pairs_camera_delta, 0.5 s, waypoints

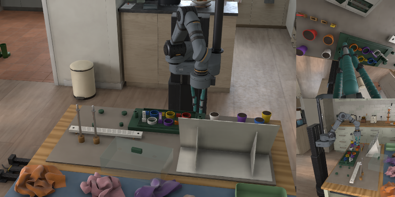R 256 53 1933, 2 87 48, -65 38 -66, 24. Base. Camera 1141, -2 -88 -48

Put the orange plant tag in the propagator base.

position x=+179 y=+33 z=-59 rotation rx=-0.1 ry=+0.0 rz=-0.5
